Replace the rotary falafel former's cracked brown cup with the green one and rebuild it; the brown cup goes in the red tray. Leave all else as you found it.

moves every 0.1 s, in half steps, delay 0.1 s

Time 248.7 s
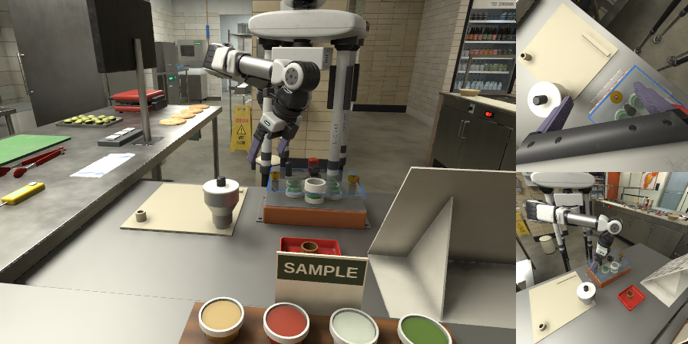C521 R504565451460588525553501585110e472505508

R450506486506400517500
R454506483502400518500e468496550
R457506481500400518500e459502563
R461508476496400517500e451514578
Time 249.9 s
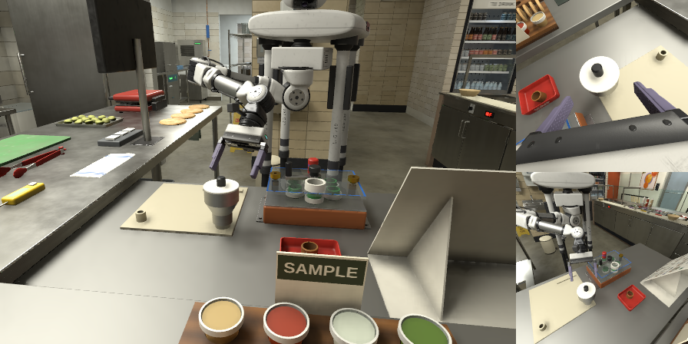C521 R485572438468570436411500545110e451517547

R500504496502500500500
hold
R498500500500500500500
hold
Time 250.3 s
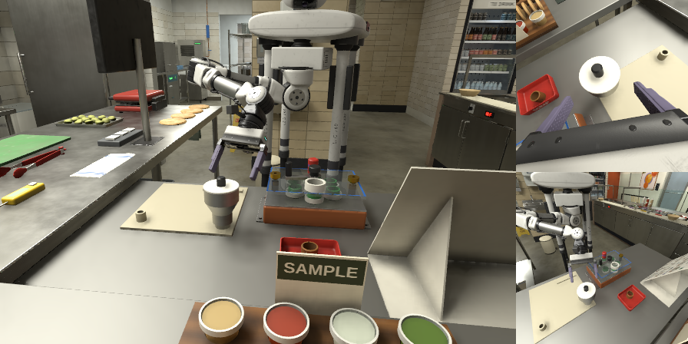C521 R485573437469571437410500545110e451517547

hold
R494512487
R487526473
R479538462
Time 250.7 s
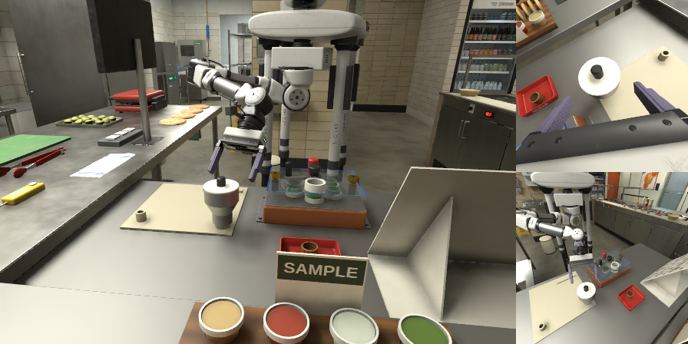C521 R483575435469571437411500545110e451519545

R477542456
R479542458
R484538464
R487528475
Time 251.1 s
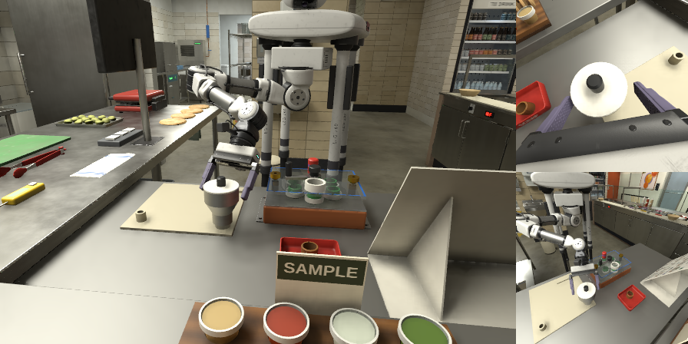C521 R479584426469571437411500545110e451524539

R492518485
R497508494
hold
R500500500
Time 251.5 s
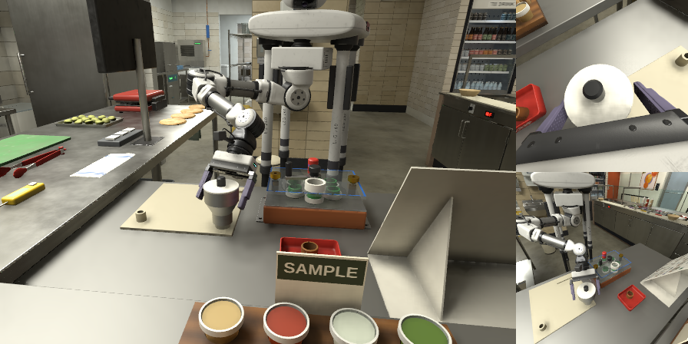C521 R478586424469571437411500545110e451526537

R500500500500500500466
hold
hold
hold
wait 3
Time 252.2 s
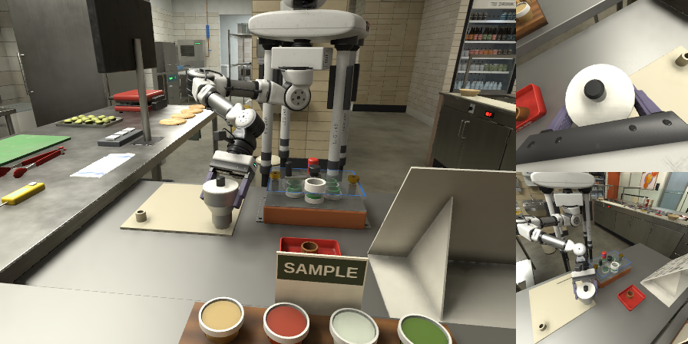C521 R478586424469571437410500545086e451526537

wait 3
R500490500
R500474500
R500452500
R504434502
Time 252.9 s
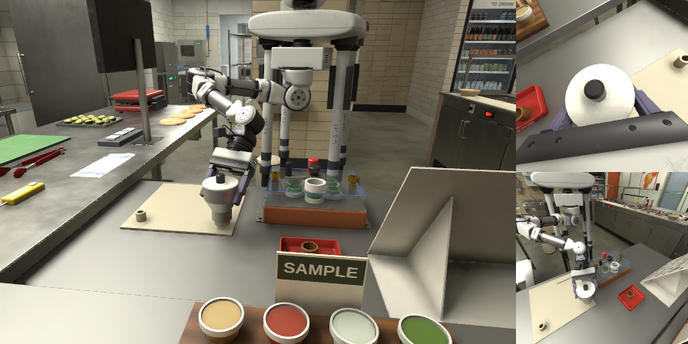C521 R478581424469571437410500545086e451523538

R525428505500496500500
R547432506500492500500e508468499
R570440510498488500500
R584446512498484500500
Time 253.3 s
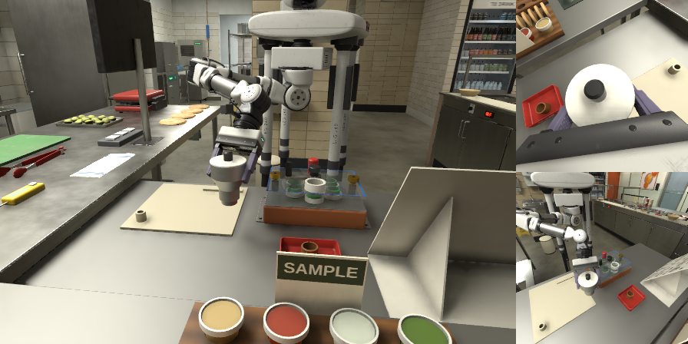C521 R487567425472571435408500540086e453515538

R592452511500482500500
R594458511500484500500
R594462511500484500500
R598466513500484500500e516482468
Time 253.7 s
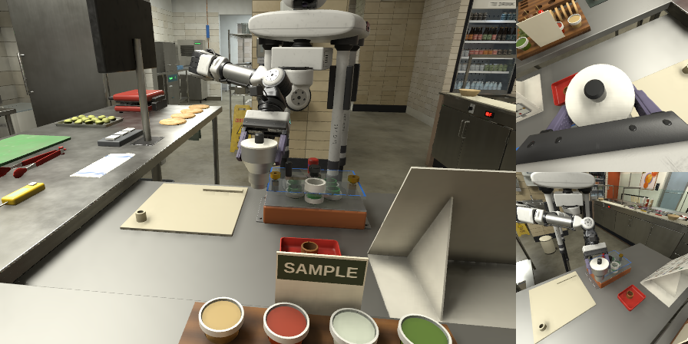C521 R507558428480571432404500528086e456509534

R600470514500484500500e513512454
R602474514500482500500e514516450
R598484515500482500500e520502451
R590492513498486500500e525492453
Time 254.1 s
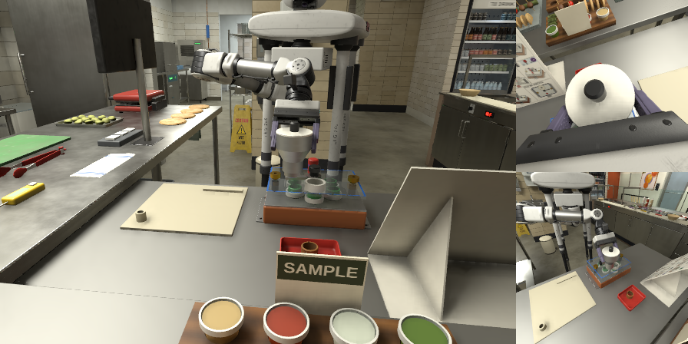C521 R528553431489571430401500516086e460510524

R568510512500490500500
R543526507500494500500
R518524502
R506514501
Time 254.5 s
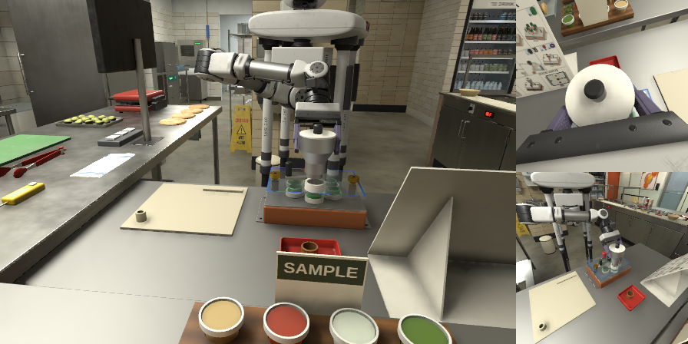C521 R538557433492570430401500511086e463510517

R502506502
hold
R500500500
hold
hold
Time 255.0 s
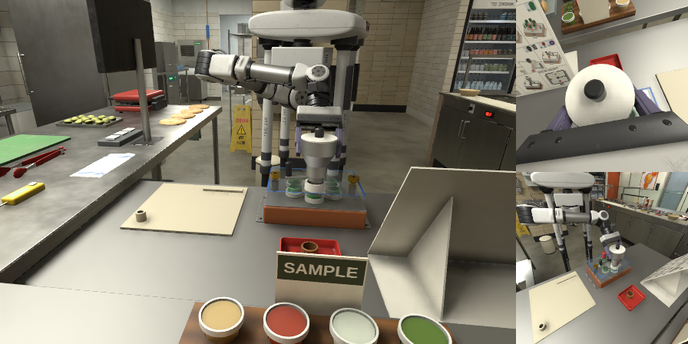C521 R539558433492571430401500511086e463510517

hold
R500500500
R500504500
R500508500
R500510502
R500510502
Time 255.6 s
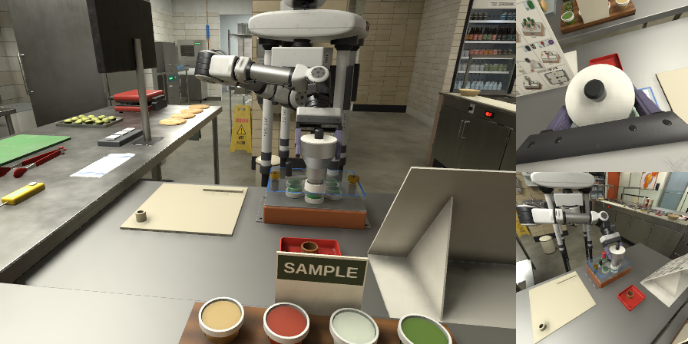C521 R539559433492571430401500511086e463511516

R500510502
R500512500
R500512500
R500510500
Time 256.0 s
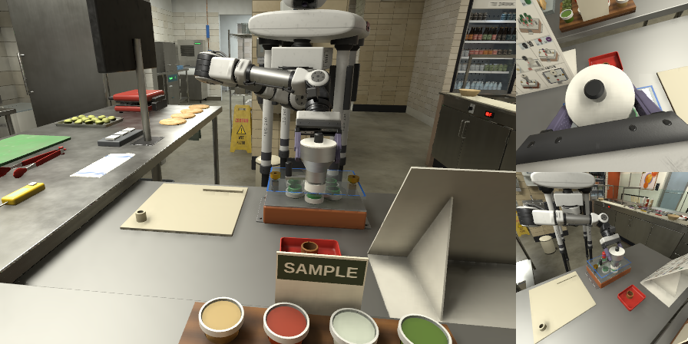C521 R539562433492571430401500511086e463512516

R500510502
R500514502
R500514502
R500500500500500500500
hold
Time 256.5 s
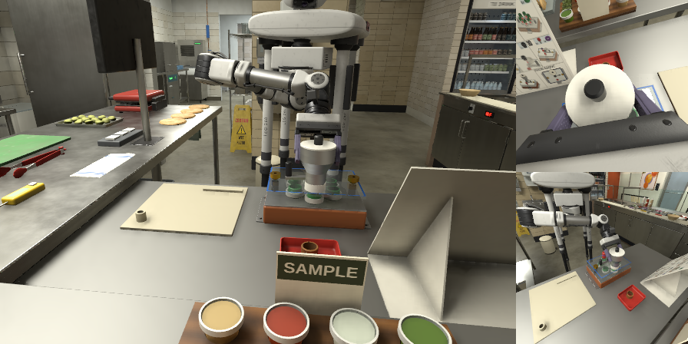C521 R539563433492570429401500511086e463513516

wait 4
R500502500502500500524
hold
hold
hold
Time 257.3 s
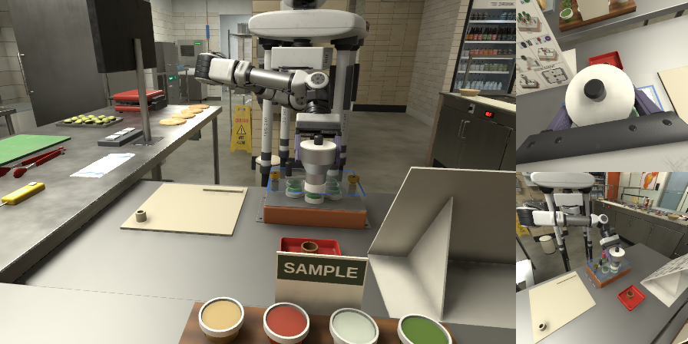C521 R539563433492570429401500511086e463513516

hold
R500502500
hold
R501494506
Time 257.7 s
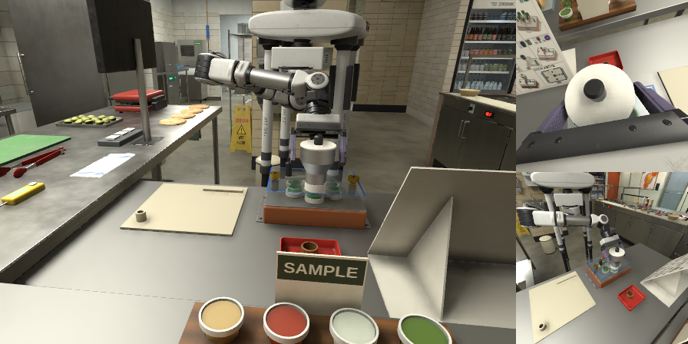C521 R539563433492570430401500511110e463513516

R502482516
R504464534
R506446554
R491440557
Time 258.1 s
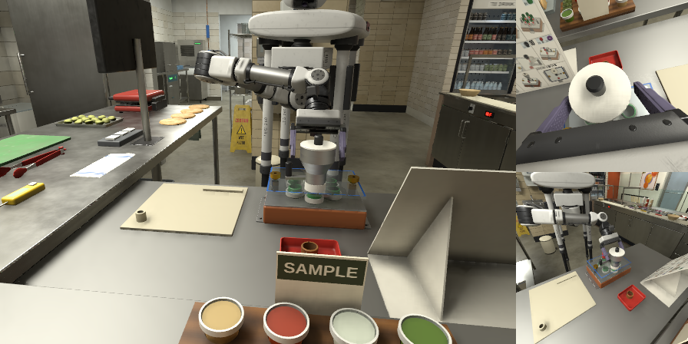C521 R539558438492570430401500511110e462508520

R463450549
R436458538
R419462532e459522597
R413466528
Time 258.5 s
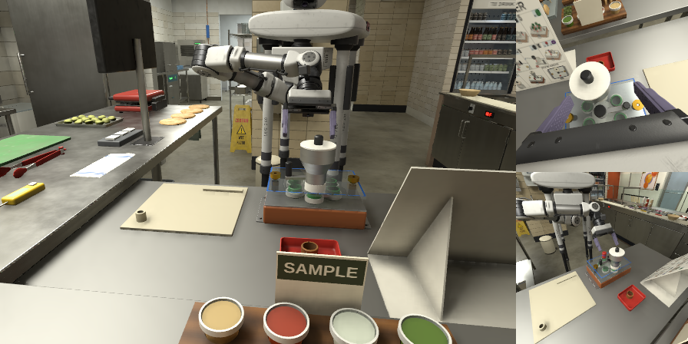C521 R530547448492570429401500511110e455508538

R409470527
R408474525
R410476523
R423482517
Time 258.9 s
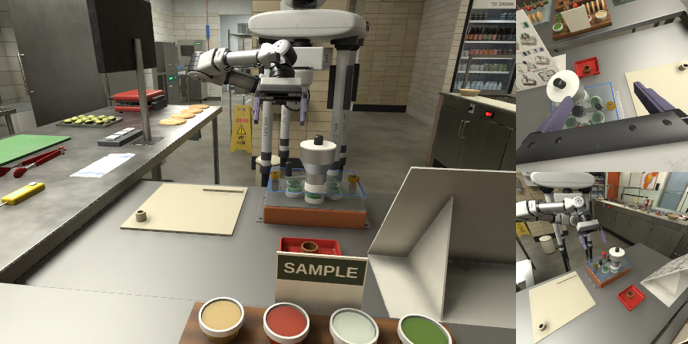C521 R511541454492570429401500511110e450515559

R443488511
R464494504
hold
hold
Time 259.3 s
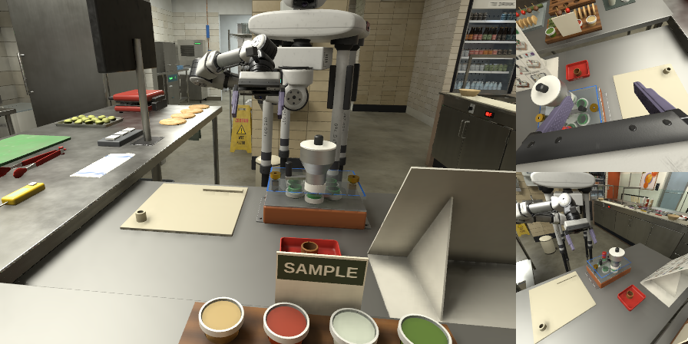C521 R500538456492570429401500511110e449519566

hold
hold
hold
hold
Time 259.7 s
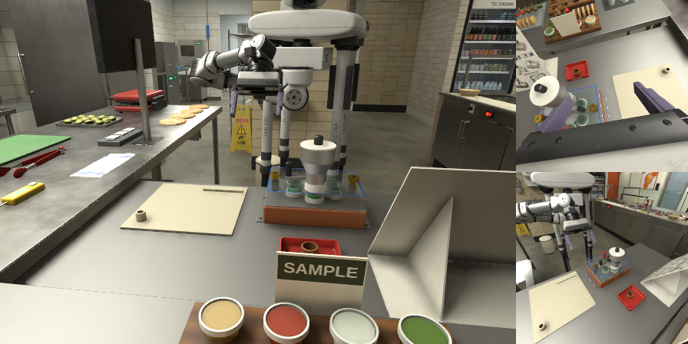C521 R500539456492571430401500511110e449518565

hold
hold
hold
hold
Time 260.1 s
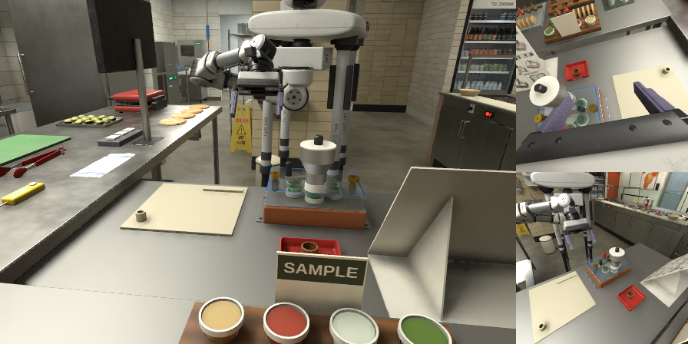C521 R500539456492571430401500511110e449518565

hold
hold
hold
hold
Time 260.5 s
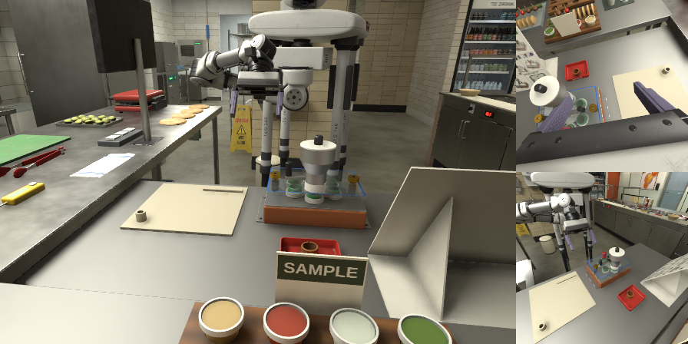C521 R500539456492571430401500511110e449518565

done
